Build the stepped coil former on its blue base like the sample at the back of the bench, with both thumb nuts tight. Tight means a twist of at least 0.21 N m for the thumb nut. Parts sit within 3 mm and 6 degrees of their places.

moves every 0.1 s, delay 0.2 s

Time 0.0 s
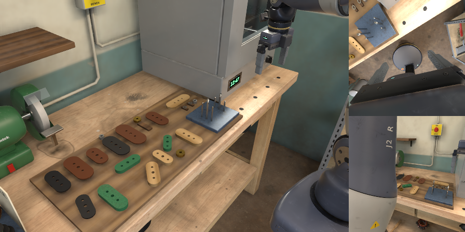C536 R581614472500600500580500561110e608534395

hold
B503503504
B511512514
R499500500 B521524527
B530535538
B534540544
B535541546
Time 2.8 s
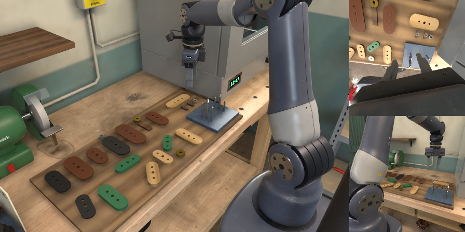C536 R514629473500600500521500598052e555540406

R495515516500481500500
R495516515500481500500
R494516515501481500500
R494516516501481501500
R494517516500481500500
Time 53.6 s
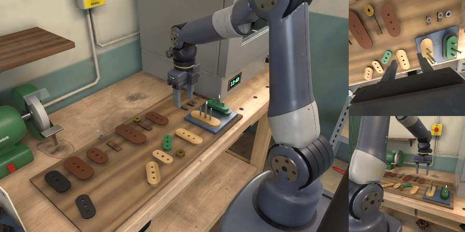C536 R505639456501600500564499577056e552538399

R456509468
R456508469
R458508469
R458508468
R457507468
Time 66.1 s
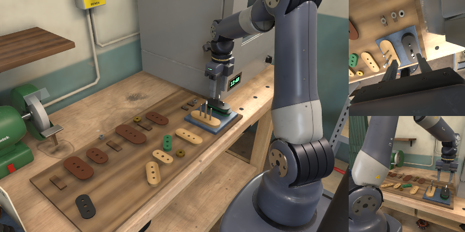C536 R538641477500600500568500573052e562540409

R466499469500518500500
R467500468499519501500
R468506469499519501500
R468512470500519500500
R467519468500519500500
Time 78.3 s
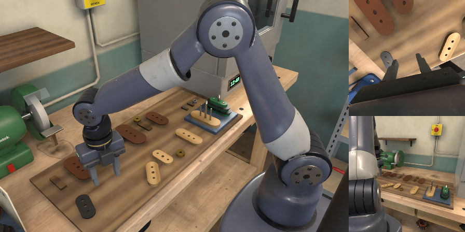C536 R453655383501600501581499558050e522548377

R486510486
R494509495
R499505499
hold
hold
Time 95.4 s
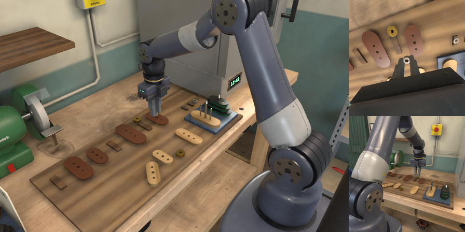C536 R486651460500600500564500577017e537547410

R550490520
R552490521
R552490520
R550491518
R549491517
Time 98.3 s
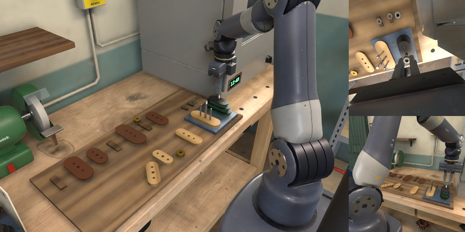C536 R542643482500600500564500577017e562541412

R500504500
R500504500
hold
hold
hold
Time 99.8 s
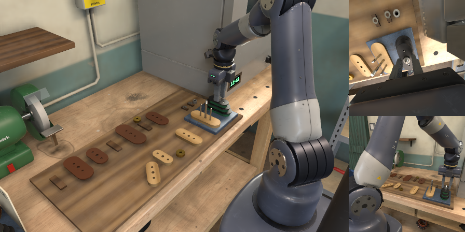C536 R542650482500600500564500577027e562543415

R500494499
R500488499500500500504
R497483500
R493482502
R482490505500500500497
R471501507
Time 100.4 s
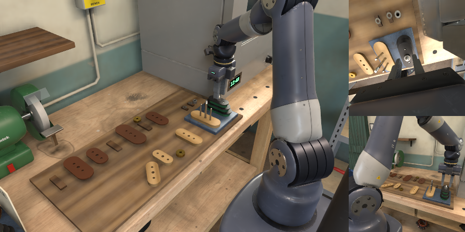C536 R541646481500600500564500577031e562541413

R463513509
R460520511
R460523510
R461523509
R469521507
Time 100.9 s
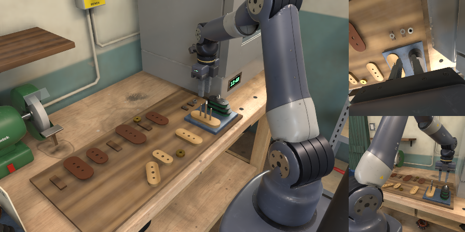C536 R526648486500600500564500577028e554546419

R478519505
R488515502
R495510500
R499504499
R500501499500501500500
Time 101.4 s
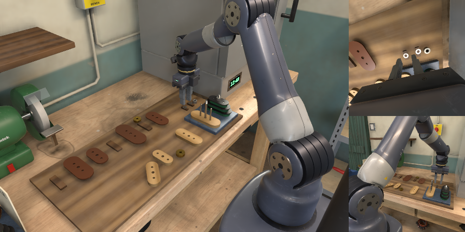C536 R510660489500600500564500577028e545555427

hold
R501499500
hold
hold
R501503499
R501507499
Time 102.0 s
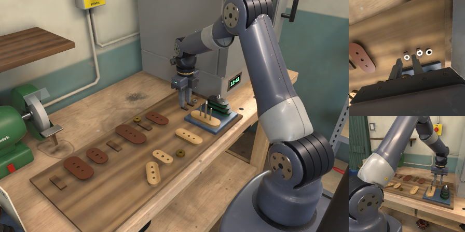C536 R510661489500600500564500577028e544555427

R501509499
R501509499
R501507499
R500504500
R500502500
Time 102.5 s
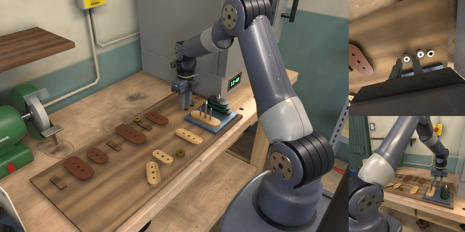C536 R510665489500600500564500577028e543557429

R501500499
hold
R501499499500500500472
hold
hold
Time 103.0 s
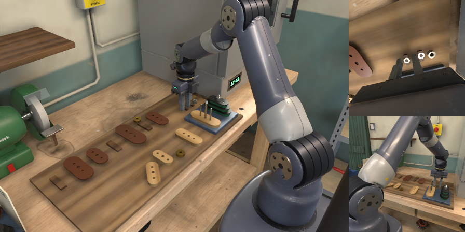C536 R510666489500600500564500577028e543557429

hold
hold
hold
R501494500
R503487499
R511478497
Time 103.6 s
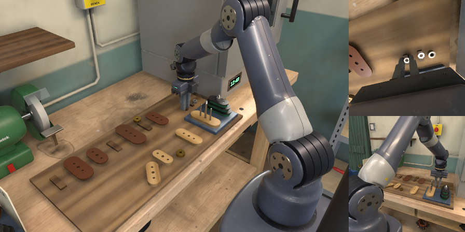C536 R510666489500600500564500577015e543557429

R520473495
R530470493
R537470492
R540472490
R540475489
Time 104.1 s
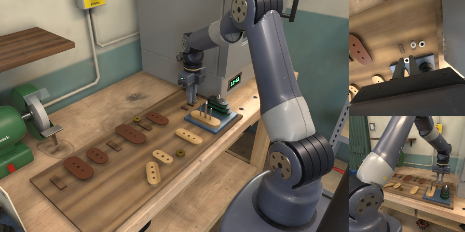C536 R518654487500600500564500577015e550550423

R537483489
R532492491
R523499494
R514502497
R506503499
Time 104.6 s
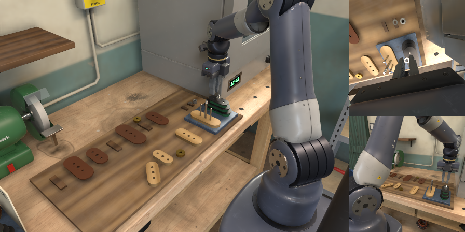C536 R538644482500600500564500577015e561542413

R503503499
hold
R500501500
hold
hold
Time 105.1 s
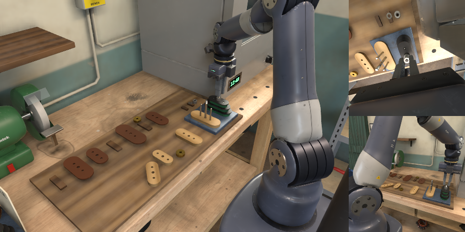C536 R542645481500600500564500577015e562541413

hold
hold
hold
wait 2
R500501500
R500503500
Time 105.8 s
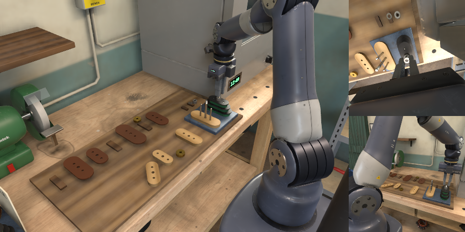C536 R542645482500600500564500577015e562541413

R500504500
R500504500
R500504500
hold
hold
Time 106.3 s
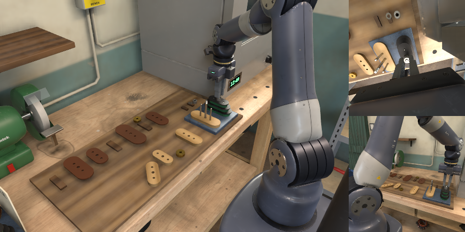C536 R542647482500600500564500577015e562542414

hold
R500501500
R501502500500499500515
R501502500500499500510
hold
hold
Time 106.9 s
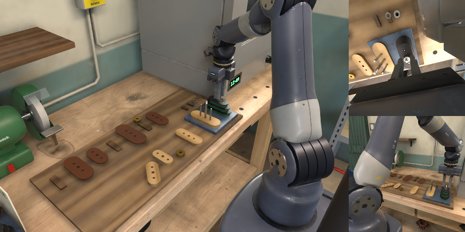C536 R542648482500600499564500577024e562542415

R500499499
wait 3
R500494500
R499487499501500500540
R493480496501500500540
R484477492500500500540
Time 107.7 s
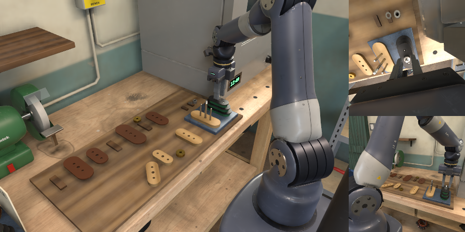C536 R542648482500600499564500577025e562542414

R471484487
R460494482
R456504479
R456509479
R456511479
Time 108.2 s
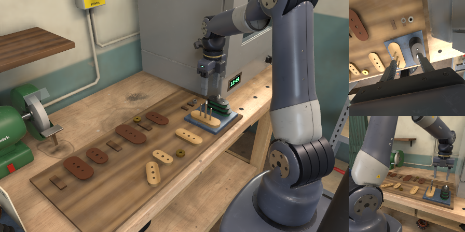C536 R529639476501600500564499577064e559540408

R455511480
R454512480
R455512480
R456512480
R455513479
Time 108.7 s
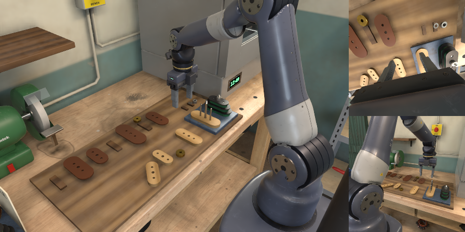C536 R505645465501600500564499577068e548542408

R456512479
R456512478
R456512478
R457513480
R464513484
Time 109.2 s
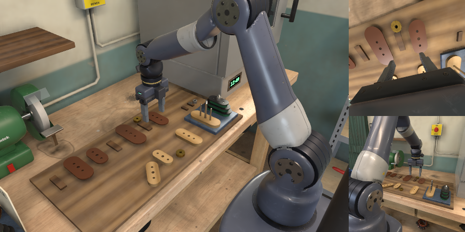C536 R480652454501600500564499577068e534548407

R472513487
R485511492
R495509496
hold
R501501500
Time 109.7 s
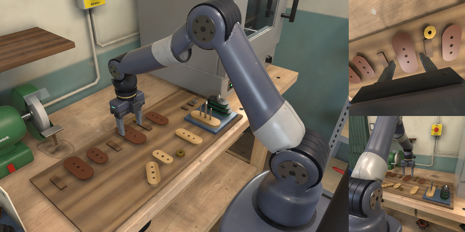C536 R462660446501600500564499577068e522555407

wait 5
R502499500
hold
hold
hold
R501505500
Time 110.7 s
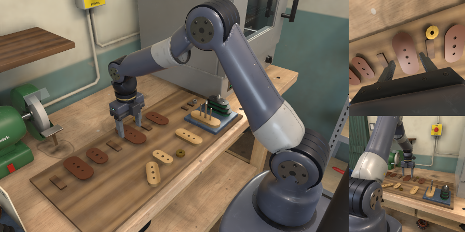C536 R462661446500600500564500577068e522556407

R501511501
R501512501
R501508500
R501503500
hold
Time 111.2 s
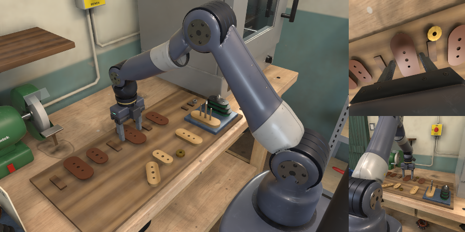C536 R462665446501600500564500577068e520557408

R501499500500500501460
R501500500500500501460
R501499500500500500460
R501499500500500500490
R501499500500500500490
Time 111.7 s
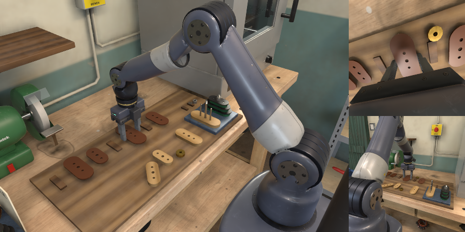C536 R462666446500600500564500577056e520558408

R501499500500500500490
hold
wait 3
R502493500
R504487500
R512482502
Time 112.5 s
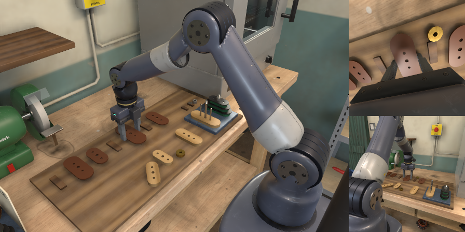C536 R462666446500600500564500577055e520558408

R523481505
R535481510
R542482513
R546481514
R548481514
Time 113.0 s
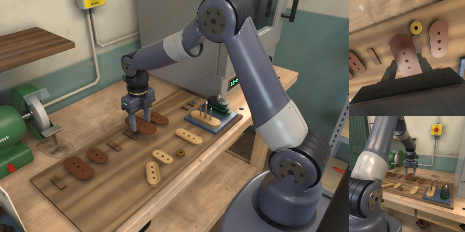C536 R473656449500600500564500577055e528551407

R548482514
R548483514
R549482513
R549481513
R549482514
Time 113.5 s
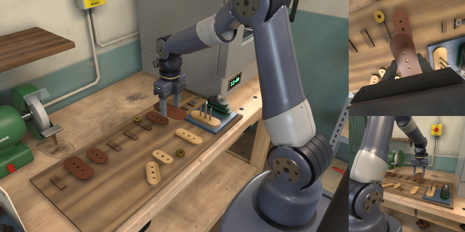C536 R499647457499600500564500577055e545542405

R548486513
R542491512
R535496510
R524499508
R514500505
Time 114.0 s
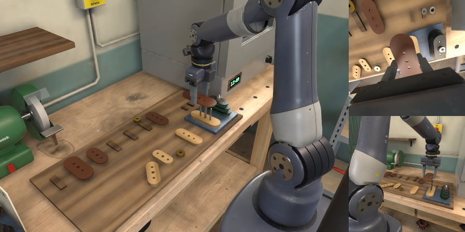C536 R523640464500600500564500577055e558537401

R507502502
R502503500
R500502499
R500501499
hold
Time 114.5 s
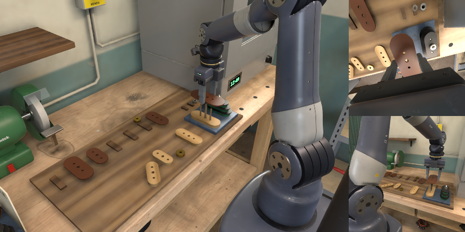C536 R529641466500600500564500577055e560537401

R500500500
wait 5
R500500499
hold
hold
R500499500
hold
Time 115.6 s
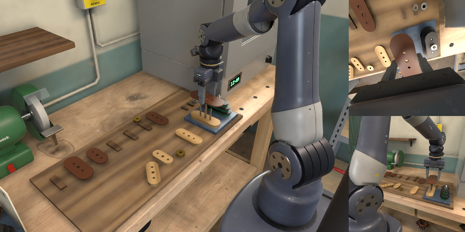C536 R528641466500600500564500577055e560537401

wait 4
R501501499
R501503499
R500504500
R500504500
R500504500
R500503500
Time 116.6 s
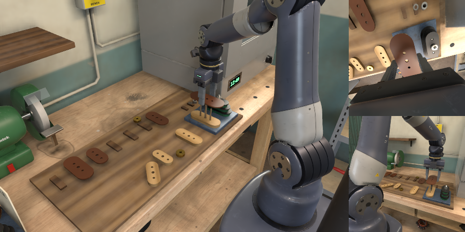C536 R528642465500600500564500577055e560537402

R500502499
hold
hold
hold
R500503500
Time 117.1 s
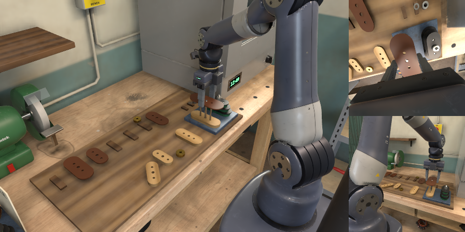C536 R528644465500600500564500577055e559537402

R500507500
R501512500
R501515500
R501519500
R500521499
R500523499
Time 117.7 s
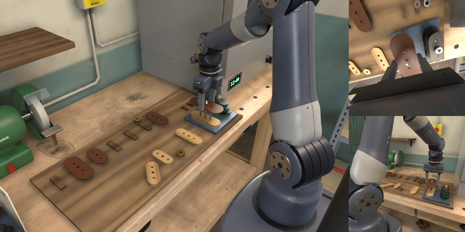C536 R528649465500600500564500577055e558539405

R501521499
R501516499
R501509499500500500514
R501504499500500500510
hold
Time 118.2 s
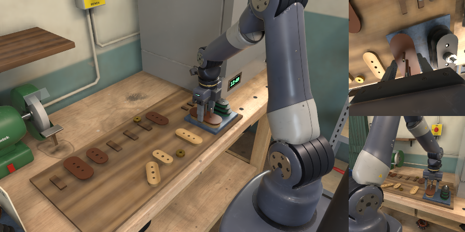C536 R528660465500600500564500577055e555542411

hold
hold
hold
R500493499
R500485499
R498471498
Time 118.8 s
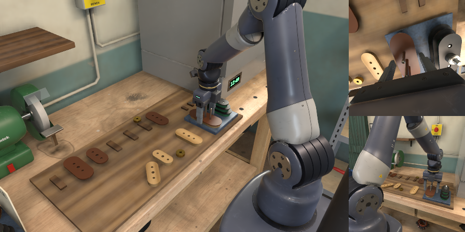C536 R529661465500600500564500577065e555542412

R496461497
R495458496
R495462493
R491474486
R486488477499500500489
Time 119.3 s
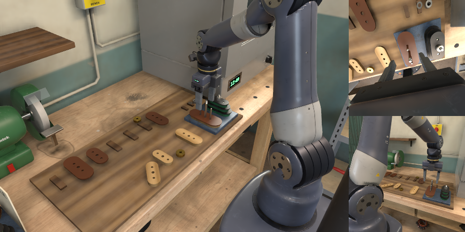C536 R527643464500600500564500577065e559537402

R483501473
R482513472500501500500
R482528474
R484538477
R487540480
